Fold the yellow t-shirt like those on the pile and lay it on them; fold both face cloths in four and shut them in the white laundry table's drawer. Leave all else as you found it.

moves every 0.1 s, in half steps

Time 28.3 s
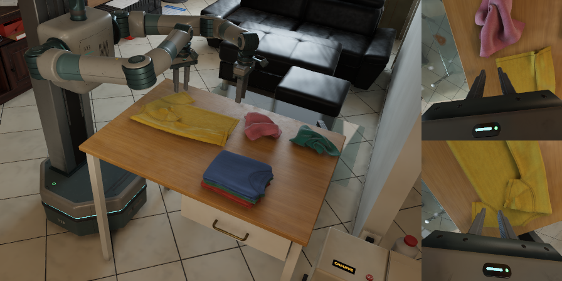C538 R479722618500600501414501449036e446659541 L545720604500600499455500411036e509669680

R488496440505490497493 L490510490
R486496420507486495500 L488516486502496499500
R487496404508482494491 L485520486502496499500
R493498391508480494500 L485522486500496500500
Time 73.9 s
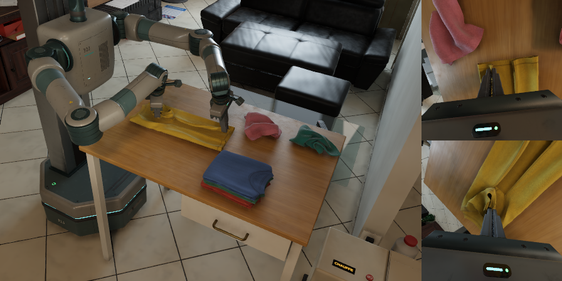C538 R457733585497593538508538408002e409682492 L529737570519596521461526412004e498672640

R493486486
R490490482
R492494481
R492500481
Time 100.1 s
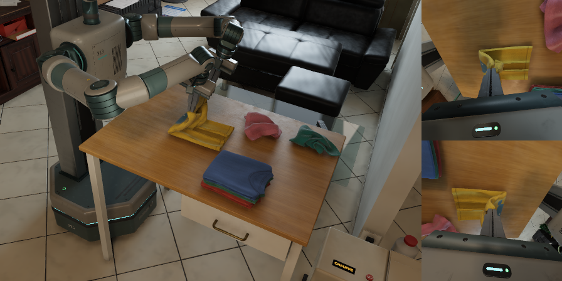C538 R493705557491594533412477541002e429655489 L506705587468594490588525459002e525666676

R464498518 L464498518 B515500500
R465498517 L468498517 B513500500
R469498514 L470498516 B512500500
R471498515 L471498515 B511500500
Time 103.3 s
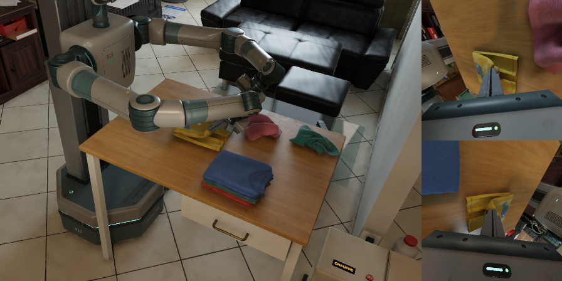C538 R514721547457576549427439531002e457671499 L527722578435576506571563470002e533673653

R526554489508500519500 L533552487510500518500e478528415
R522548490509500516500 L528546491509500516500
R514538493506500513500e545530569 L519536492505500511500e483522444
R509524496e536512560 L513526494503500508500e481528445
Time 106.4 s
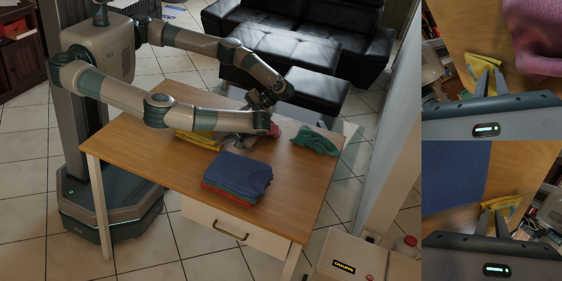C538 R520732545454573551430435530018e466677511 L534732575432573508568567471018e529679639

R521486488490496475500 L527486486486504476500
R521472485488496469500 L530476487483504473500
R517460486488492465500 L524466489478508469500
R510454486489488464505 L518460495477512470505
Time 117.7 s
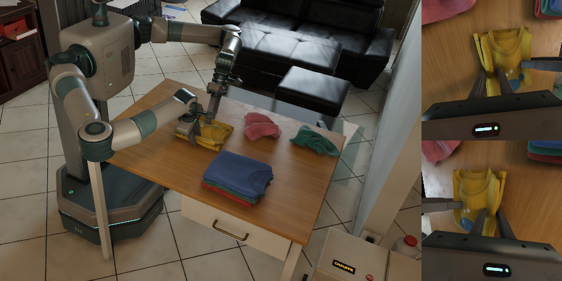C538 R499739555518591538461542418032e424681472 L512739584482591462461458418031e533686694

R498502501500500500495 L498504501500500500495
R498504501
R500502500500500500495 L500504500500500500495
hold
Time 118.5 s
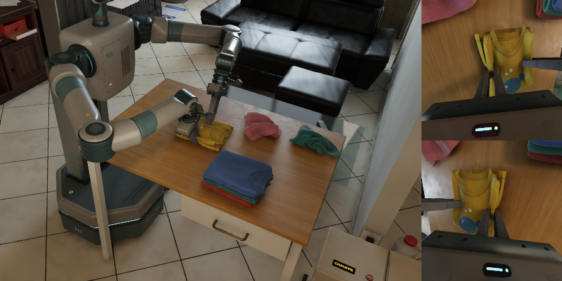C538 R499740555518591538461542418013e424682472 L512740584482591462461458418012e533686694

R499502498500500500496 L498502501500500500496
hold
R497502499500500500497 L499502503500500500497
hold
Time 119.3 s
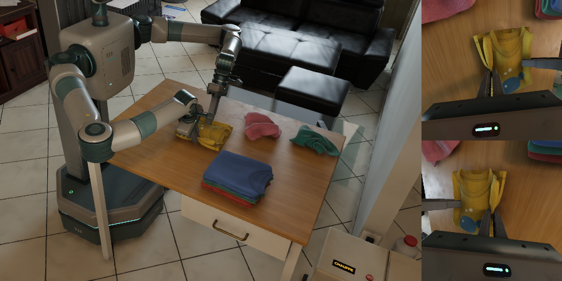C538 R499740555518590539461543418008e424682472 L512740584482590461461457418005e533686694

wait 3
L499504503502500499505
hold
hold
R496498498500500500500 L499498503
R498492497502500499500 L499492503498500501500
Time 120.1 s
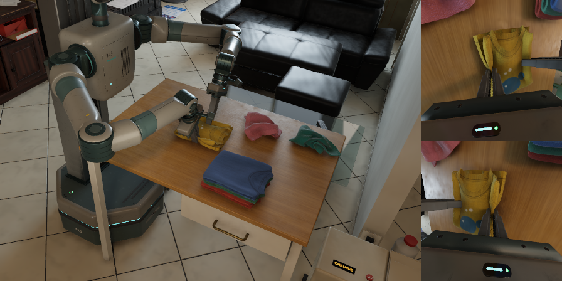C538 R499740555518590539461543418008e424682472 L512740584482590461461457418006e533686694

R498482497505500497500 L499482503497500502500
R496472498507500495500e484492491 L501474502492500503500
R496466498508500494500e480488489 L502468503492500503500
R496462498508500494500e480488489 L501464504491500504500
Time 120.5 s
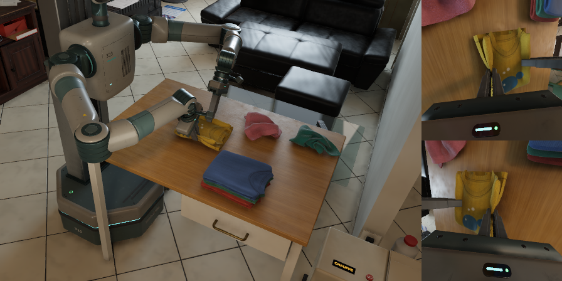C538 R499736555520588543462547420008e422681471 L512736584481589458462454420005e533685696

R496462498509500496500 L501460504491500504500
R497462499509500496500 L499460503491500504500
R497466499509500496500 L501464502491500504500
R497474499 L499472503
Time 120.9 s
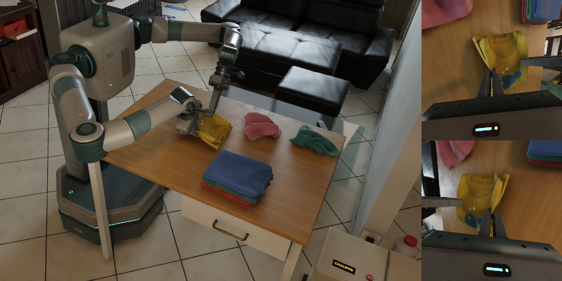C538 R499731555522586547463552423008e419680470 L513731584479586453463449422005e532685699

R498482501 L499482503
R498490501502500499500 L499490503498500501500
hold
hold
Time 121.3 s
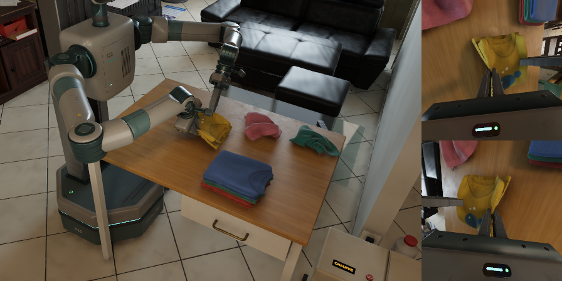C538 R499730555522585548464553423008e418680469 L513730584478585452464447423005e532684700

hold
R497494499 L498494501
R496488498 L498488501
R496478498 L498478501
R498468497 L499470503
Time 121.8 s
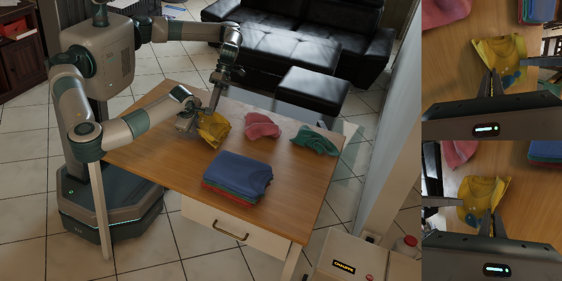C538 R499728555522585548464553423008e418679469 L512728584478585452464447423005e532684700

R501458497 L501460502
R502448496 L504450499
R503440493 L505440494
R504434488500502500500 L505434487e506462481
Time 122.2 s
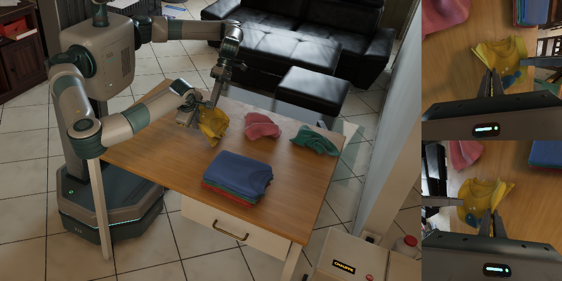C538 R499721554522585548464553423008e419676469 L513721583478585452464447423005e532681699

R504432485 L506432484
R505432482 L506434481
R504438478 L510440479
R507444471 L512446472
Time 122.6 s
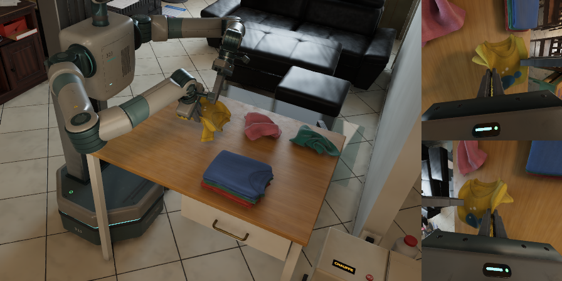C538 R500711551523585548463553424008e418671470 L514711580478585453464448423005e533675695

R510452462 L515452465
R516456453 L514456457
R517458444 L517458447
R521460435 L520458438
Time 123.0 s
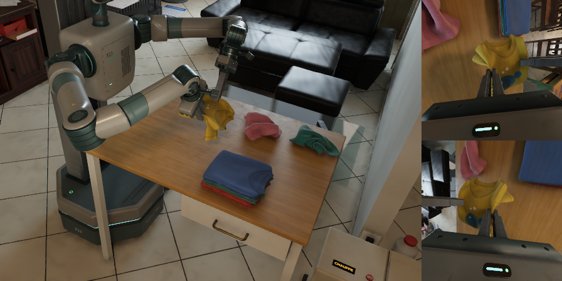C538 R503704544522585548463553424008e417668469 L517704573477585453464447423005e534671688

R520462428e494484499 L526462429
R521464422e494486499 L527468423
R524468418e494488499 L529472419499500498500
R525474417e501492502 L531476418
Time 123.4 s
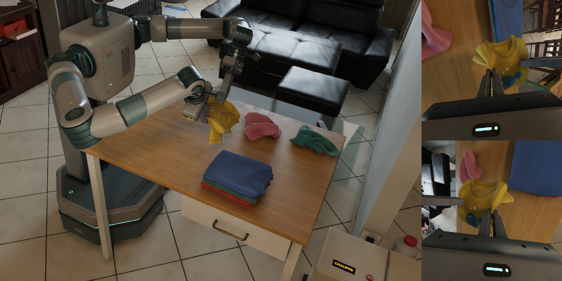C538 R507699531522585548463553424008e416666469 L521699560477585453463447423005e535668675

R528482417 L529480419
R529488422 L531486422
R529494426 L532490427
R528496432 L533492431
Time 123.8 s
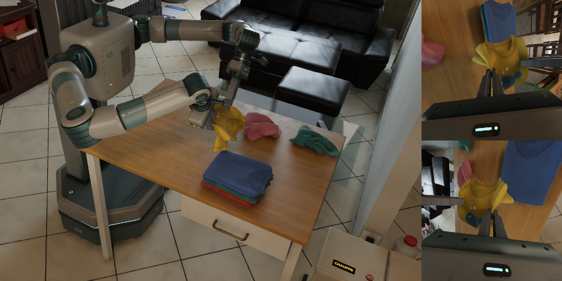C538 R512697519522585548463553424008e417666469 L526697548477585453463447423005e534666662

R530498431 L531494432
R533500431 L531496432
R533500428 L532498434
R534500430 L533500436
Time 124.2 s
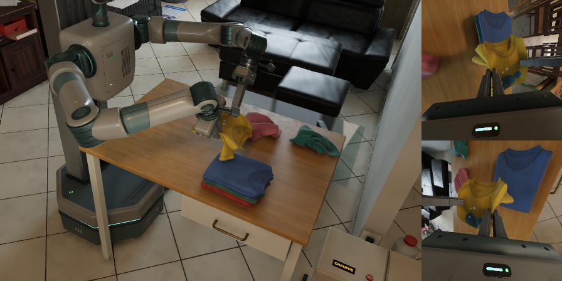C538 R517697508522585549463553424008e420666471 L531697537477585453463447423005e532665650

R534500433 L536500436
R533500436 L539500434
R535500435 L541498433
R537500433 L539498434
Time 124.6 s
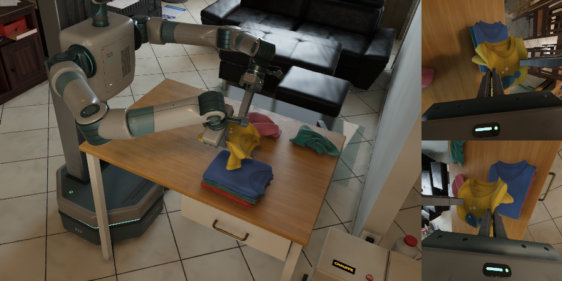C538 R523698497522585549463553424008e426665474 L537698526477585453463447423005e528664638

R538500435 L537500441
R536500439 L533500446
R531500447 L530502452
R529500453 L529502458
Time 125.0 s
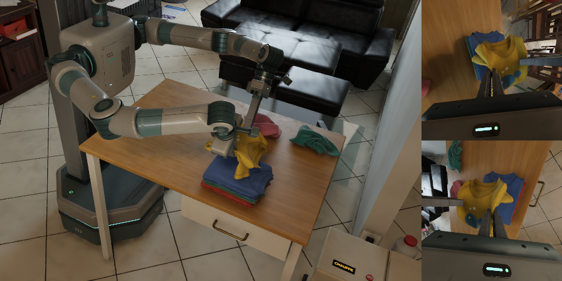C538 R529698487522584549463554424008e434664479 L543698516477585452463447423005e522662624

R523498462 L526502467
R520498472 L523502474
R514498481 L517500483
R506500488 L513500491
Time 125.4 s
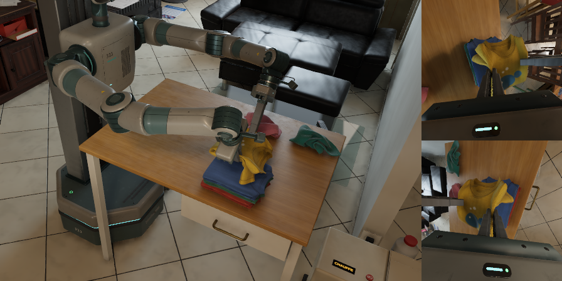C538 R532698482522584549463553424008e441661485 L546699511477585452463447424005e515660614

hold
R499498498
hold
hold
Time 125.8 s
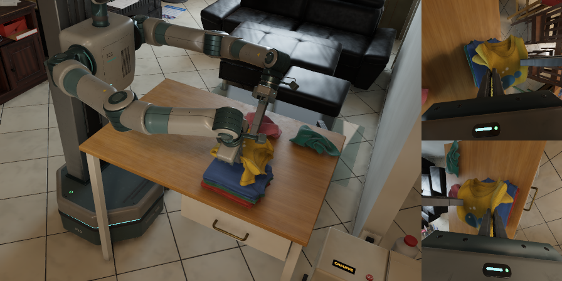C538 R533698481522585548463553424008e443661486 L547699510478585452463447423005e513659611

hold
hold
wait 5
R503496501495500493500 L505498504498500494500
R512496496494500487500 L514500500494500487500
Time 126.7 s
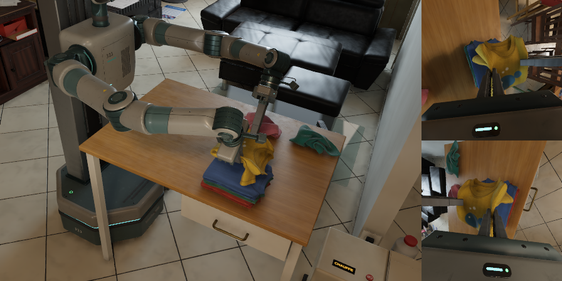C538 R533698481524585547464553423008e442661486 L547699510479585452463447424005e513659611

R523498491490500478500 L527502496490500478500
R532500490486500473500 L536504492485500471500
R537504487484502467500 L544506489483500468500
R539508483483502465500 L546510485483500468500
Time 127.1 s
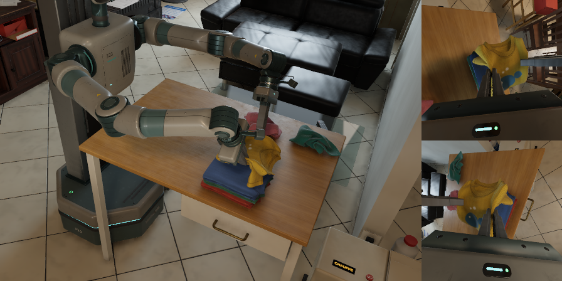C538 R538699479536584541471552419008e438663482 L553700508491583446455448428005e518661617

R538514481486502469500 L543516485484500470500
R534520482487500475500 L537520487487500475500
R522520490491500484500 L524520493
R511518495 L513520501496498491500
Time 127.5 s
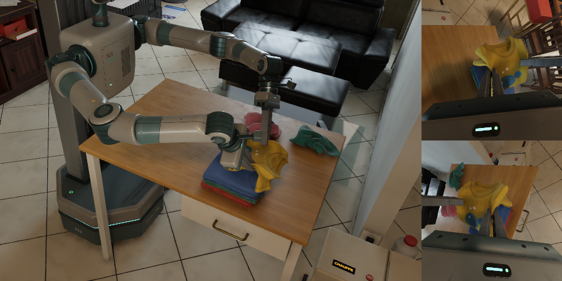C538 R544702476546581536478550416008e433668478 L558703505501580441448449431005e520665621

R501520502e498510497 L502522506
R493524505500500500500 L496528508500500500500
R488528508502500503500 L492532510502500503500
R484530509505500507500 L491534511506500508500
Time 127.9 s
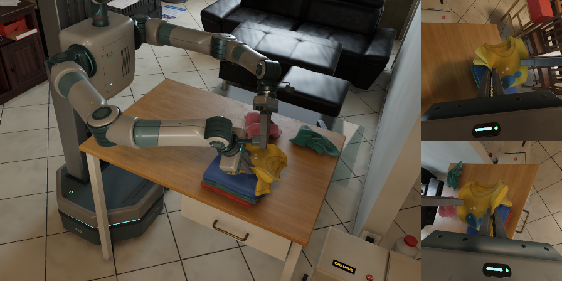C538 R543707476546581536478550417008e432669477 L557707505501580441449449431005e521667622

R481530511505500511500 L487532514505500511500
R479528512507500514500 L483530514507500514500
R480526514506500515500 L480526516507500514500
R479526515507500517500 L479524515507500514500
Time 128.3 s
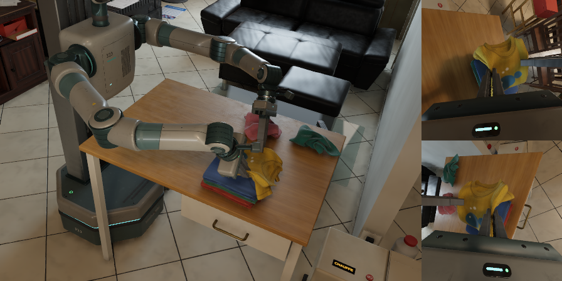C538 R540712478540583539474551418008e433671478 L555712507495582443452448429005e521670621

R479524515507500517500 L477524516507500514500
R476522514509500516500 L475522517509500516500
R474522515507500514500 L475524520509500516500
R470524516507500514500 L473524521509500516500
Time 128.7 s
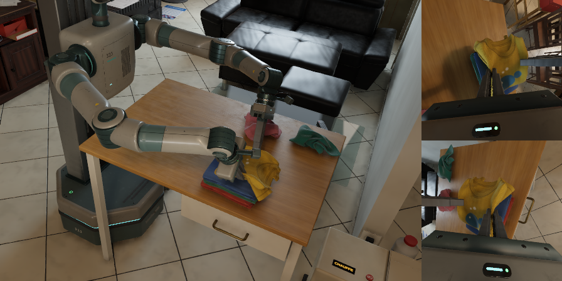C538 R537716479533584543469553421008e435672479 L551716509488584447457447427005e520671620

R468524517507500514500 L472524522509500516500
R466524518507500517500 L470522520507500514500
R470520516507500514500 L474520518509500513500
R474518515506500513500 L475518517508500512500
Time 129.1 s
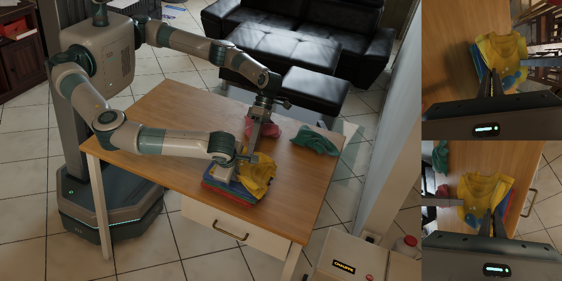C538 R533720482526585546465553423008e434674479 L547720511481585450461447425005e521674620

R479512512504500509500 L481514515506500508500
R482508510503500508500 L485510513505500507500
L491504511
hold
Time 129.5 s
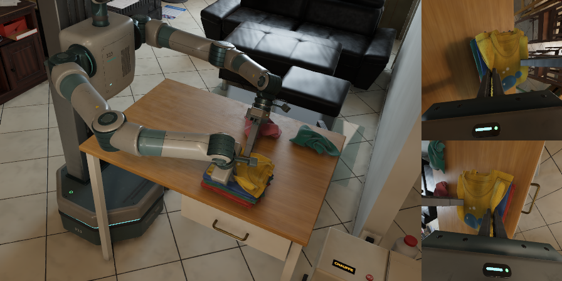C538 R531721483523585548463553424008e434675478 L545722512478585452463447423005e520675619

hold
L499498506500500500500
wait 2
R495498503503500498500 L499500506497500502500
R494498502508502497500 L497500507492500503500
R493500500513502494500 L497502509486500507500
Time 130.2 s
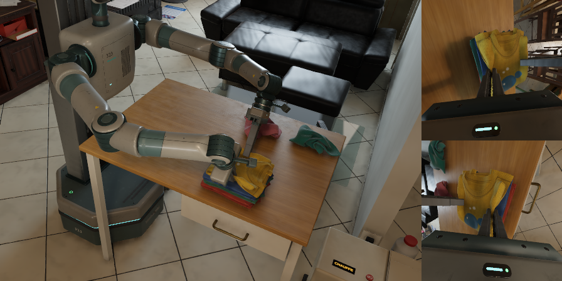C538 R530721483524584549463555425008e434675478 L545722512477584451463446424005e521675620

R492502498518504490500 L497502509480500509500
R490504500519504489500 L496504512476500511500
R488504501522504490500 L496504512475500513500
R488502501522504490500 L495504513475500513500
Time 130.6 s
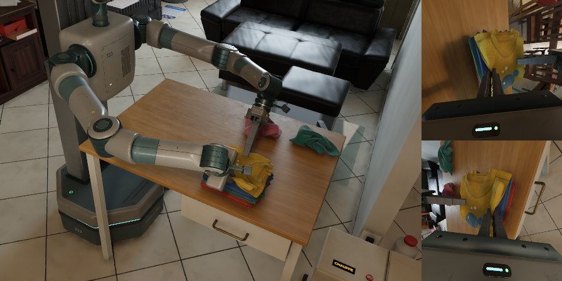C538 R529722483529577557465563431008e431679476 L544723513473577442467436431005e525682628

R488502501524504489500 L496504515475500513500
R489502502519504489500 L497502514478500510500
R491502501516504491500 L498502511481500508500
L500500510489500505500
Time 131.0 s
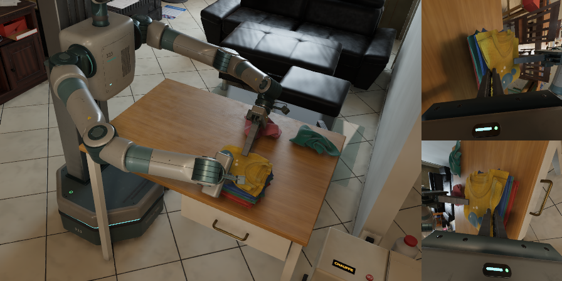C538 R528723483534568564468573439008e427684474 L543723514468567432471425440005e527689635

hold
hold
hold
R494496499500502500506 L503498508500500500515
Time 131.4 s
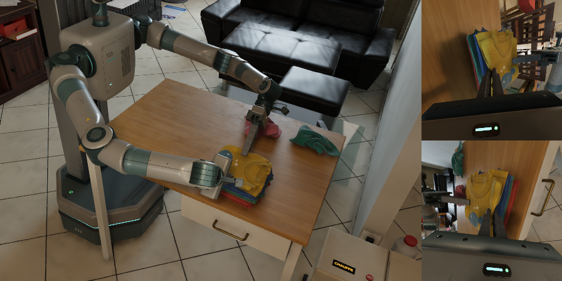C538 R528723483535567566468575441008e426685474 L543723514467564431472423442005e527691636

R494494499500502500511 L502496506500500500513
R497492502 L501492504
R502492506500500500503 L498494501
R504490509 L497492499502500499504
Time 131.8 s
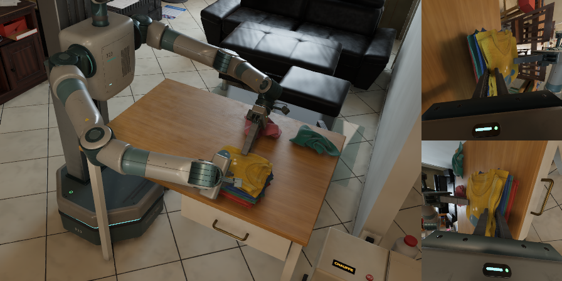C538 R528723483536566566468575442022e426685474 L543723514467564431472423442018e527691636

R501492509 L497492499
R499492506498502501500 L498494501
R497494499 L501496504
R495496493498504501500 L504498512
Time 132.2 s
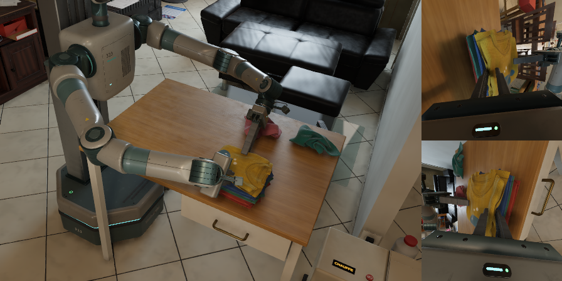C538 R528722483536567565467574442022e426685473 L543722514467565431472424442022e527690636

R492498488498506501500 L505498518
R489500484498510501500 L510498525
R485500479498512501500 L513496530
R482500474498514501500 L516496533e506498520
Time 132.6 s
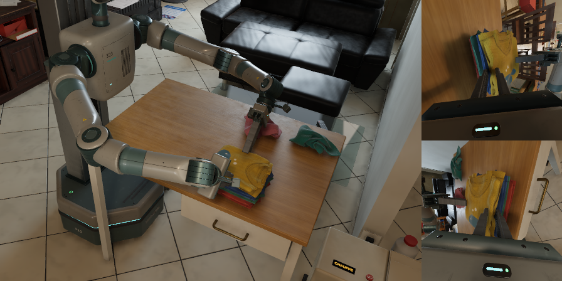C538 R527722480538568563464574443022e423685472 L545722517467565431472424442022e528690638

R482498471496514501500 L518498536e508498522
R481498469495516503500 L521500537
R483498473495516503500 L518500536
R483498475493516505500 L514500534
